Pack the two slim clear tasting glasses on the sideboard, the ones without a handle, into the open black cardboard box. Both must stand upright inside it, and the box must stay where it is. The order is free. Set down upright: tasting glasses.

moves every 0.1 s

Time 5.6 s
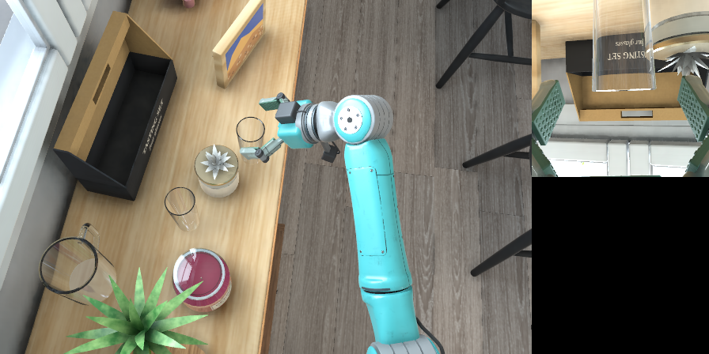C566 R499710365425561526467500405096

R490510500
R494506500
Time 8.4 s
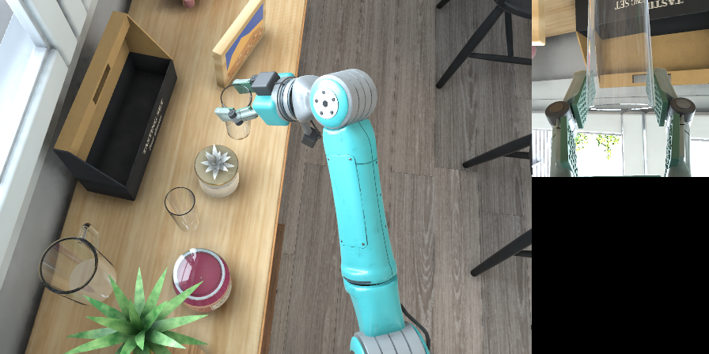C566 R489687368431562539451500413051

R455488511501513501500
R454493512501514503500
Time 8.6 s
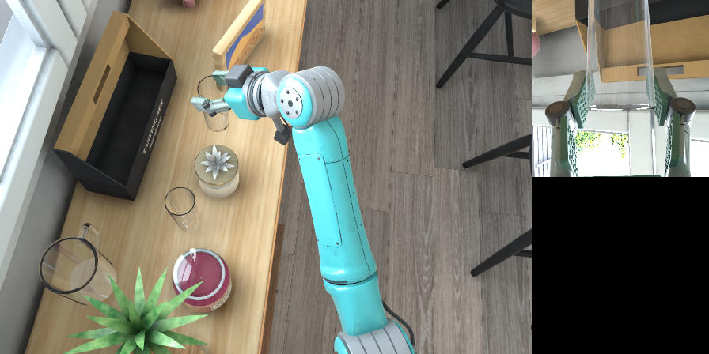C566 R482685371434561543445500417051

R455496511501514507500
R457498511502514511500
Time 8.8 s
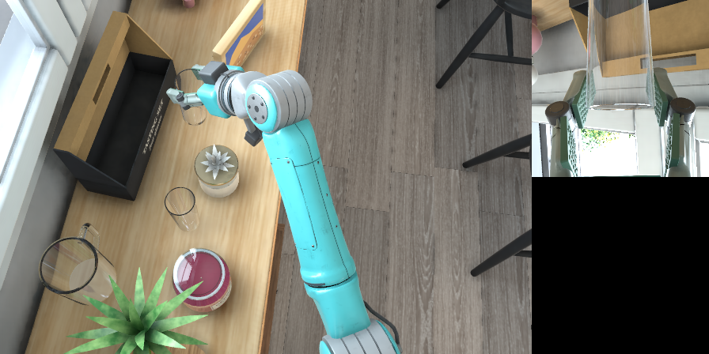C566 R469685375436557552435496424051

R458499510502515512500
R459500510501514512500
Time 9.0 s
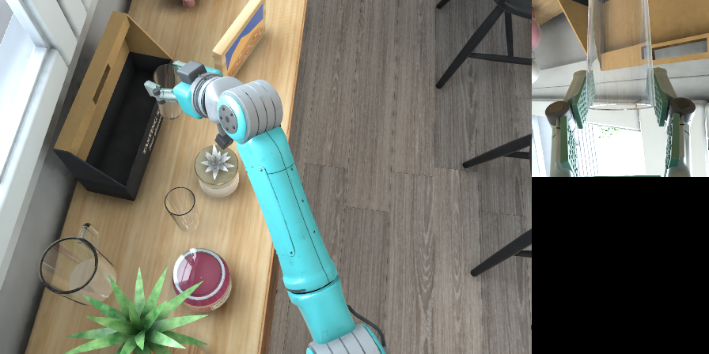C566 R462685377437552558429492430051

R462501508500513511500
R467503506500512510500
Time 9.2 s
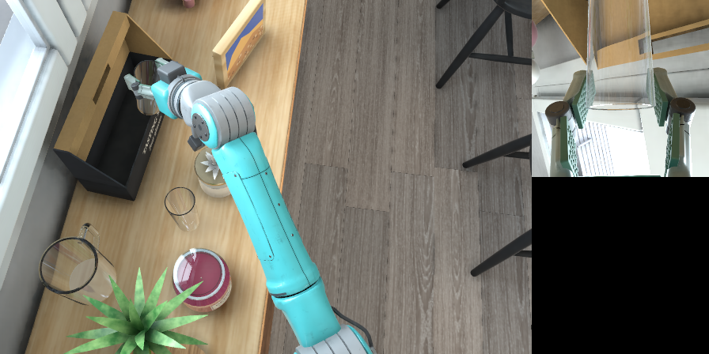C566 R452686380440546565422485439051

R474511504500509506500
R481519503499507503500
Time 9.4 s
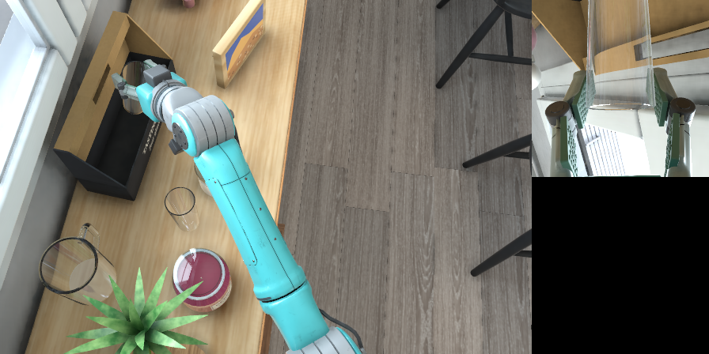C566 R447689381442544568419482444051

R488525501
R494527500
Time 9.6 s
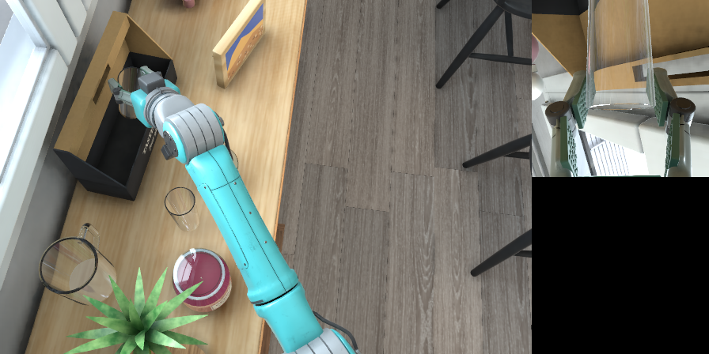C566 R445693381443544569418481445051

R497526500500500498500
R496521499499500495500
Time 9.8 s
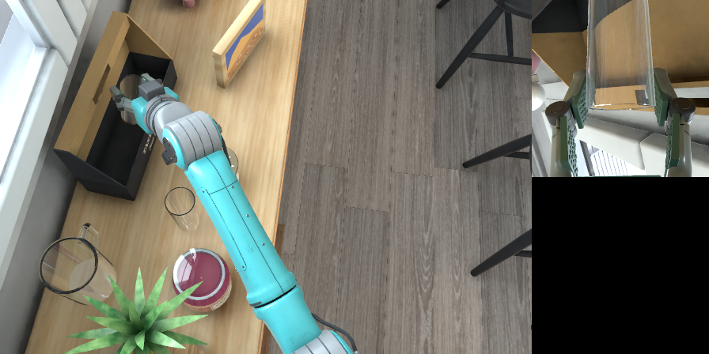C566 R443701382444546569418483445051

R495515499499500493500
R494510500498500491500
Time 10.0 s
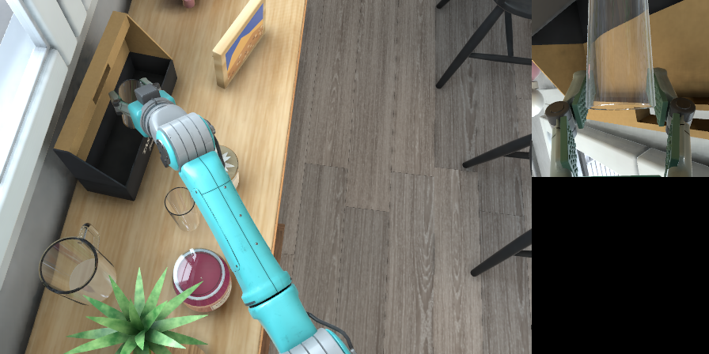C566 R442704382447549569417487446051

R494508500498501489500
R494506500498501489500
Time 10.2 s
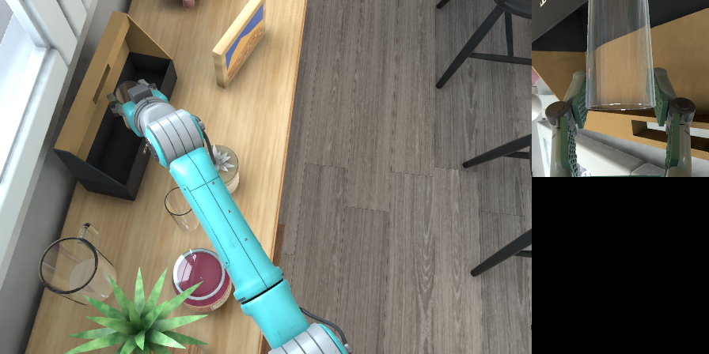C566 R440707382452555568416493446051

R495507500498500490500
R496506500498500492500
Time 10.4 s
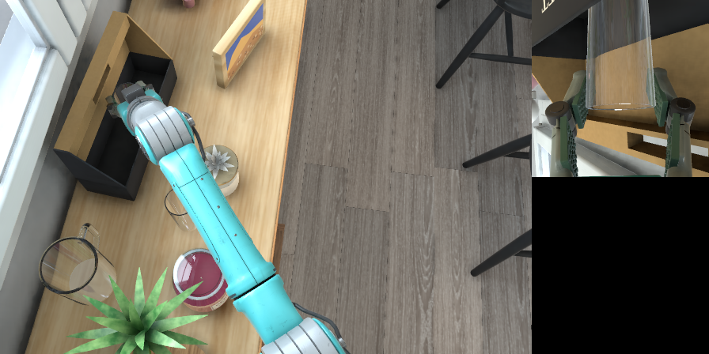C566 R439708383455558567416497446051

R497507499499500495500
R499507499499500497500
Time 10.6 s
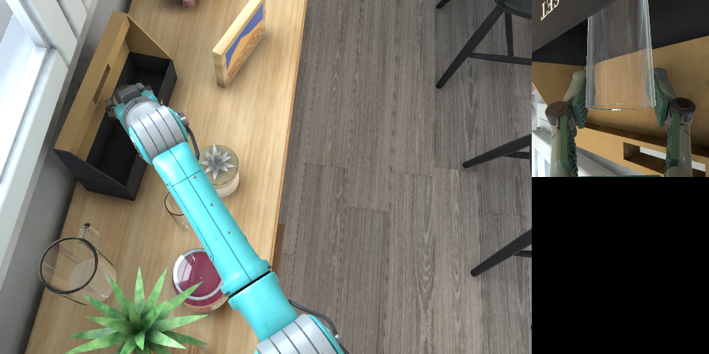C566 R438710383457561567416500446051

hold
R501499499
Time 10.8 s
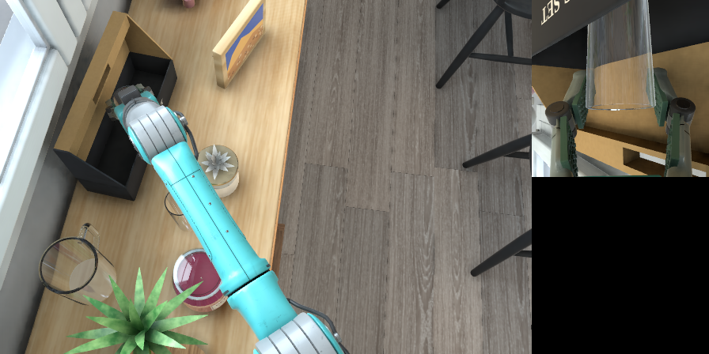C566 R438711383458562566416501446051

R501499498
hold
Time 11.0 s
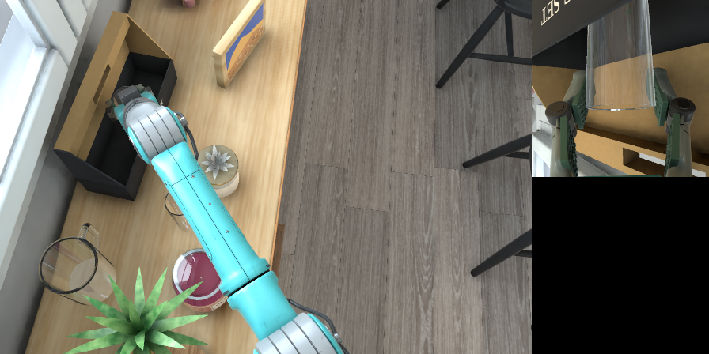C566 R438711383458562567416501446051

R501499499500500500517
hold
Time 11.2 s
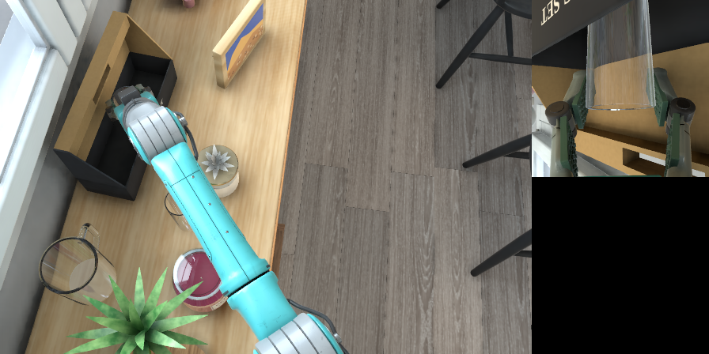C566 R438711383458562566416501446051

hold
hold
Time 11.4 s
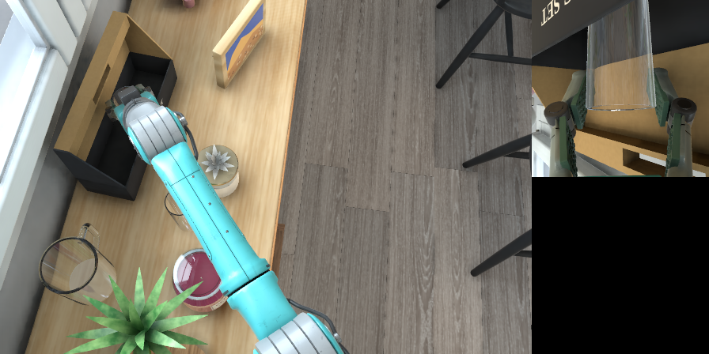C566 R438711383458562566416501446053

hold
hold
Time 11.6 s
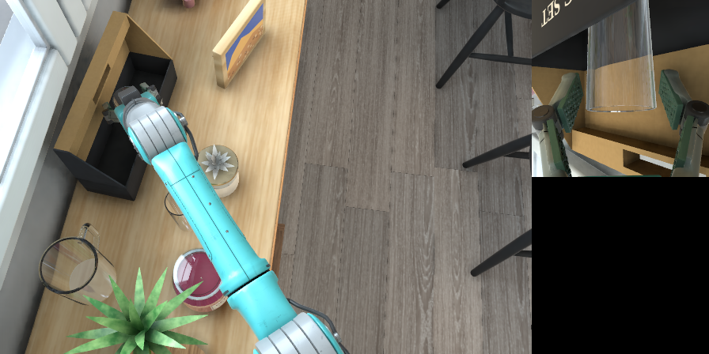C566 R438712383458562566416501446068

R501497498
hold
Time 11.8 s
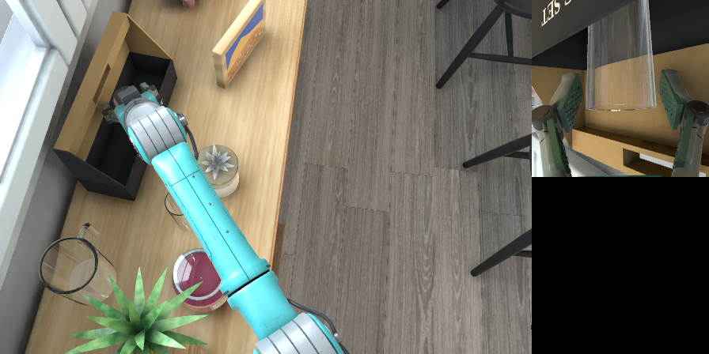C566 R438711383458562566416501446068

hold
hold
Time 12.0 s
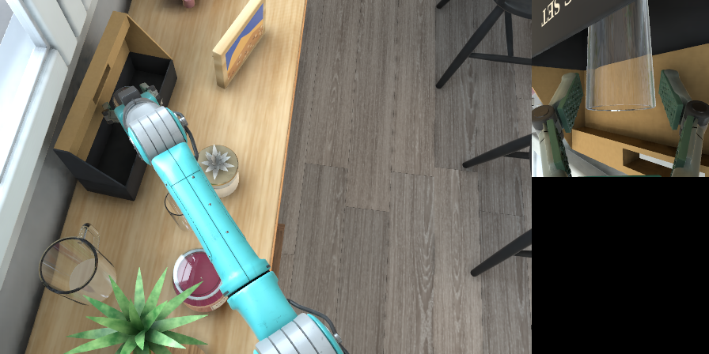C566 R438711383458562566416501446068

hold
hold
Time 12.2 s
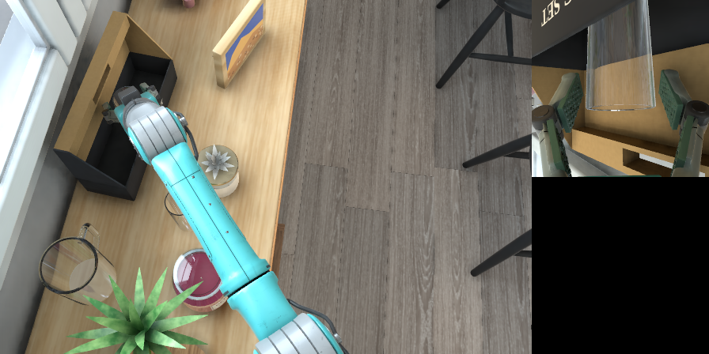C566 R438711383458562566416501446068

R501497499
hold
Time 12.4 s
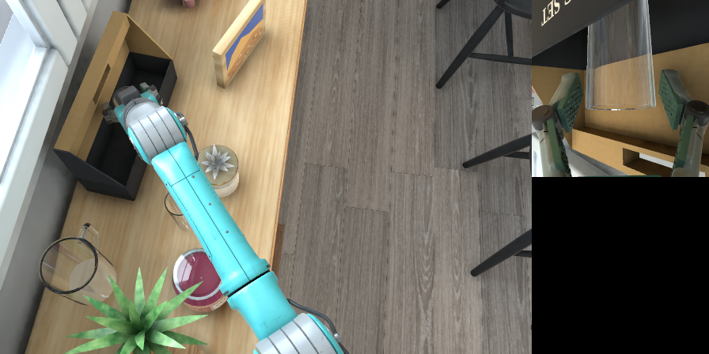C566 R438711383458562566416501446068

hold
hold
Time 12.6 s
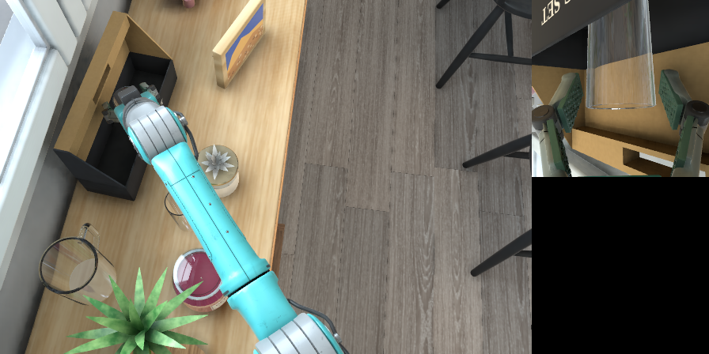C566 R438711383458562566416501446068

R505490494
R509481488
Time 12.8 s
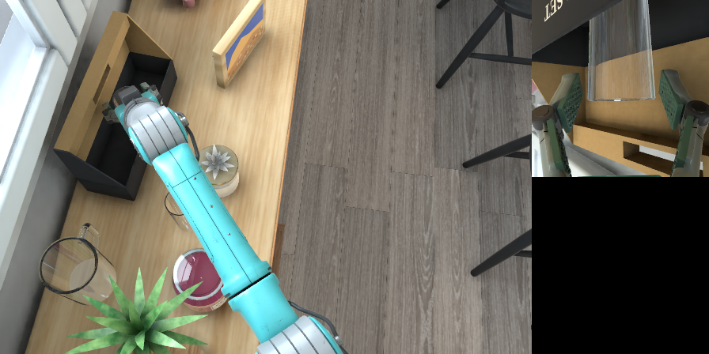C566 R440709381458562566416501446068

R513471481
R516465476500500500506
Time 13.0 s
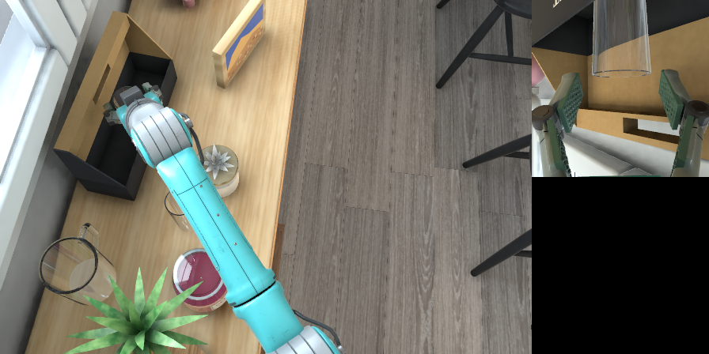C566 R442702377458562566416501446068

R520467470
R523475465500500500514
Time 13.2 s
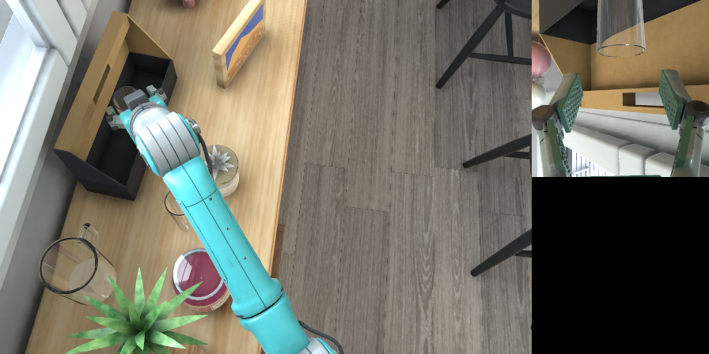C566 R447696370458562566416501446068

R526488461499499500500
R528499458499497499500
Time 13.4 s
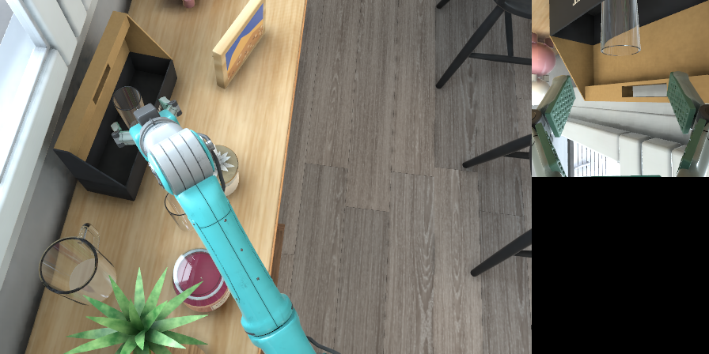C566 R452694361457562566416500445082

R528506457498492497500
R528509456496488496500
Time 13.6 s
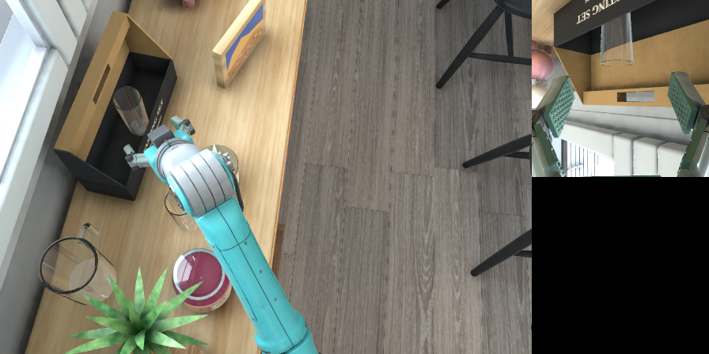C566 R458696352455564561420501440082

R528510456495486496500
R527511456494486496500
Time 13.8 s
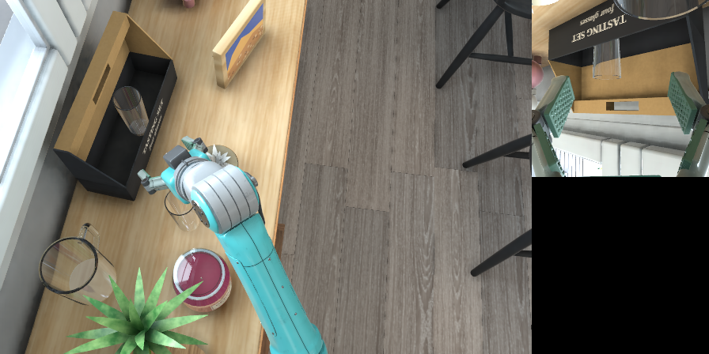C566 R464699342450568554427501432082

R525511458495486495500
R520511462495487496500
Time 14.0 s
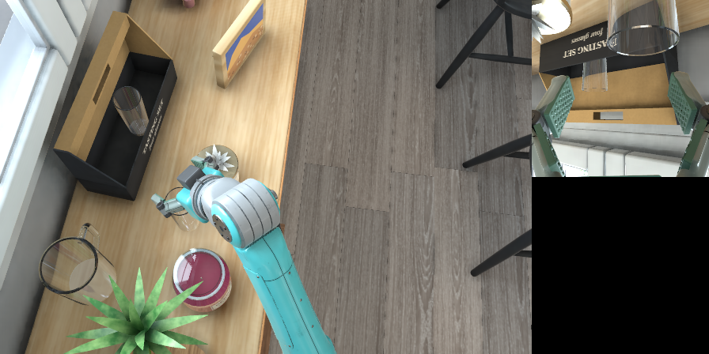C566 R468701333448571547434501425082

R510509473496490497500
R501506486497493498500
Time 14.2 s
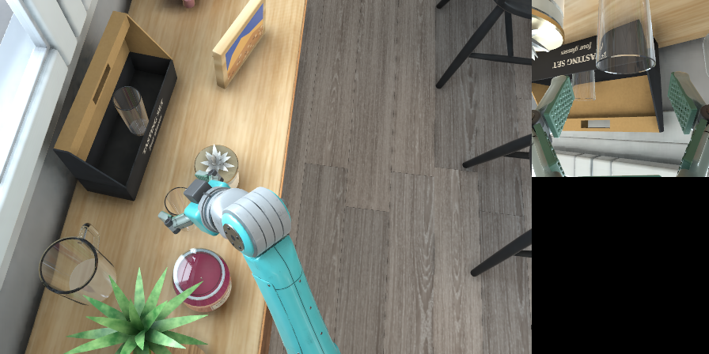C566 R470703329446573543438500421082

R497502494498496498500
hold
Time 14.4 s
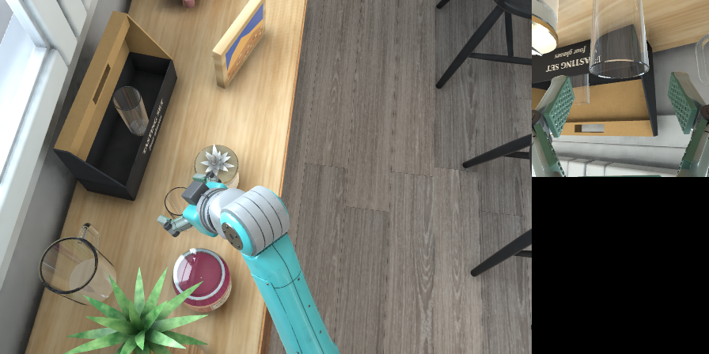C566 R469704328446574540441500419082

hold
hold
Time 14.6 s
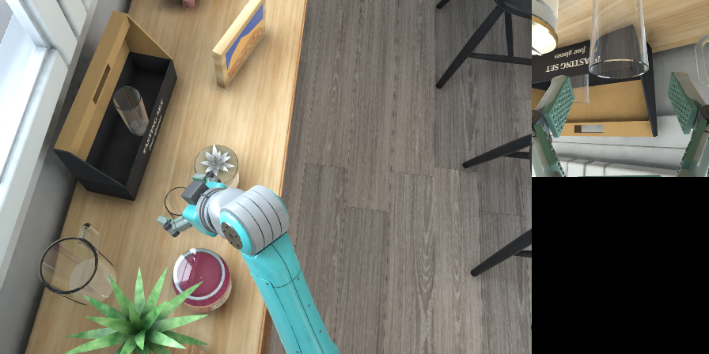C566 R469704328446575539441500419082

hold
hold
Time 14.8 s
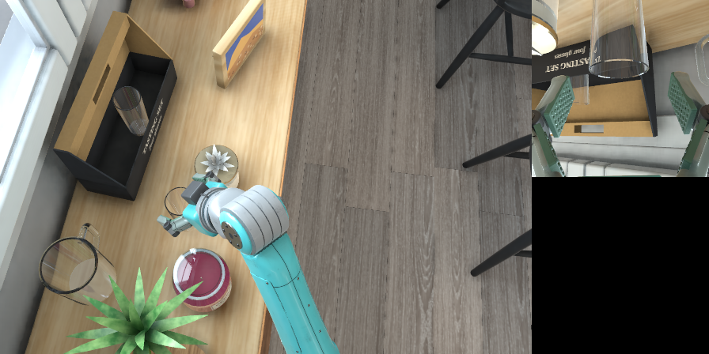C566 R469704328446575539441500419082

R500499499
hold
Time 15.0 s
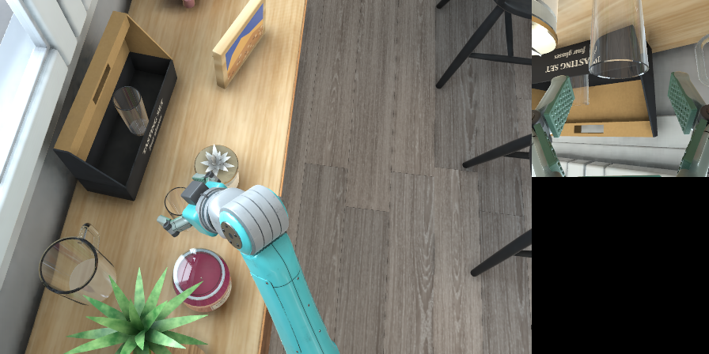C566 R469704328446575539441500419082

R500499499
hold
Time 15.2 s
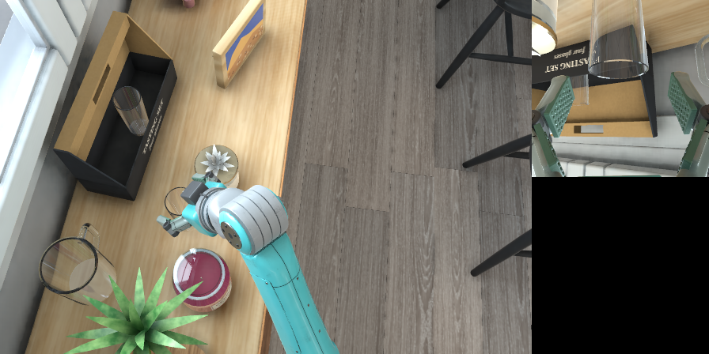C566 R469704328446575539441500419082

hold
R498508501
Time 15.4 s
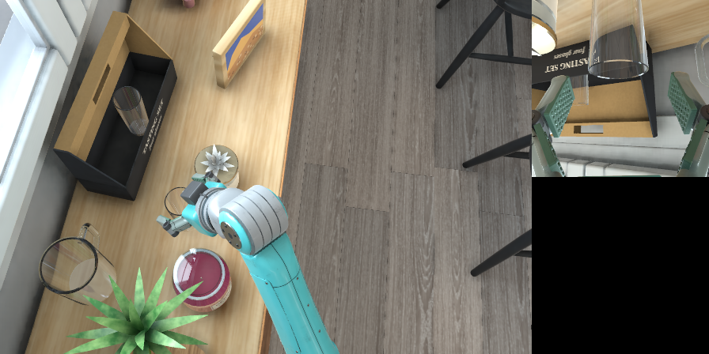C566 R469704328446574539441500419082

R496516503
R495518504500500501500
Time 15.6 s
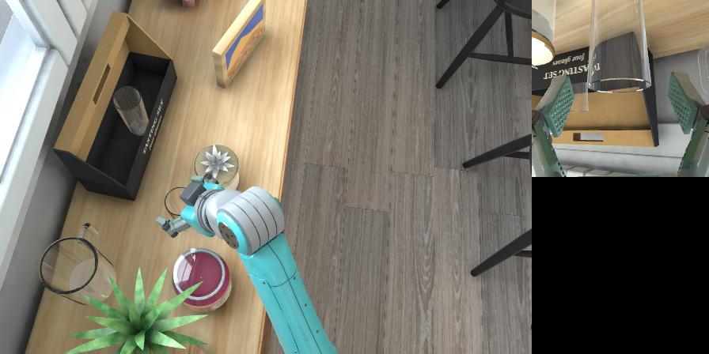C566 R468708329446575539441500419082

R496514503
R498509502
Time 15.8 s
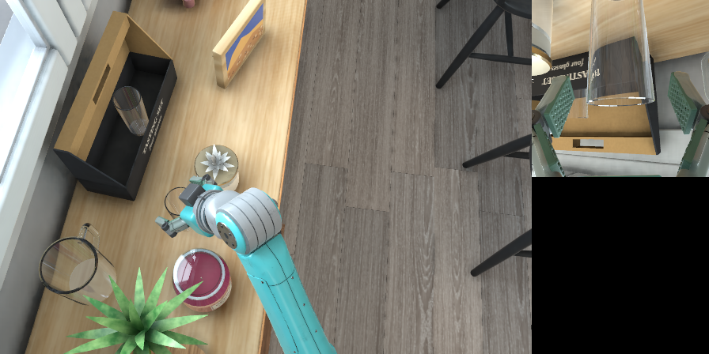C566 R467712330446574539441499419082

hold
hold
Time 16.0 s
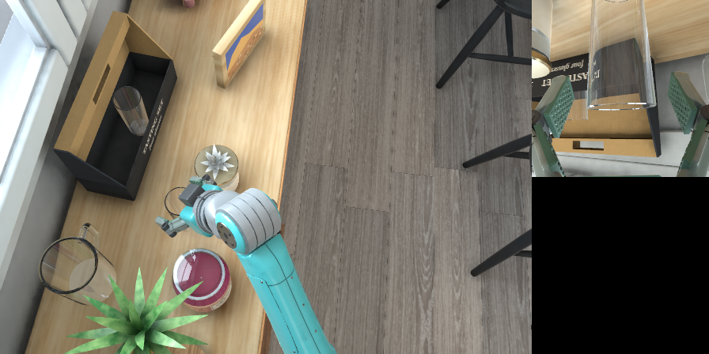C566 R466713330446574539441499419082

R501498499501500500461
hold
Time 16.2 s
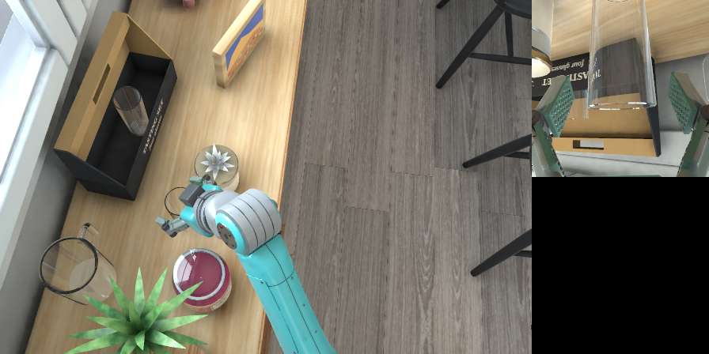C566 R467713330446574540441500419082

hold
hold
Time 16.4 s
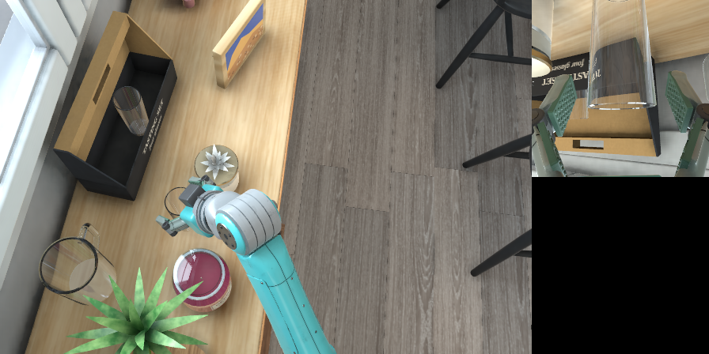C566 R467713330446574540441500419078

hold
hold
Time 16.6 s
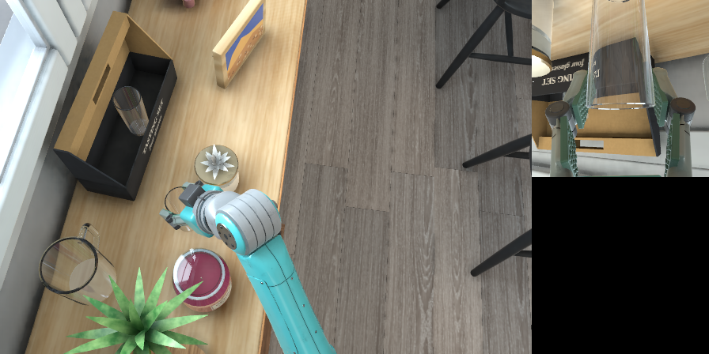C566 R467713330446574540441500419051

hold
hold
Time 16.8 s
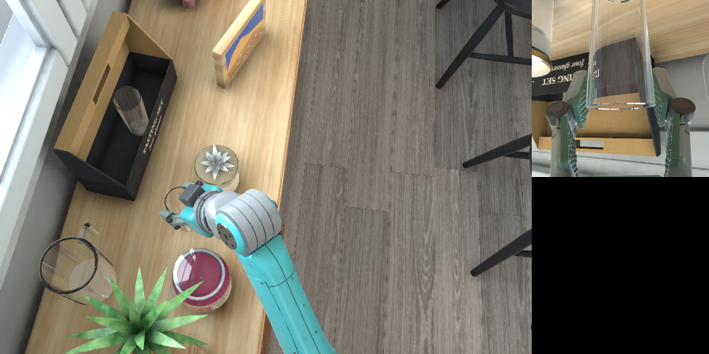C566 R467713330446574540441500419051

hold
R500499498500500500490
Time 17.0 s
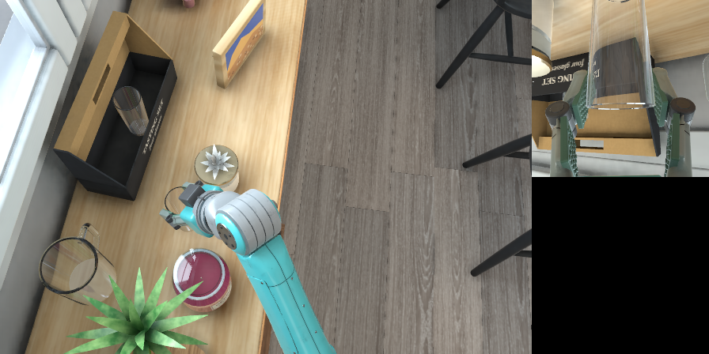C566 R467713330446574540441500419051

hold
hold
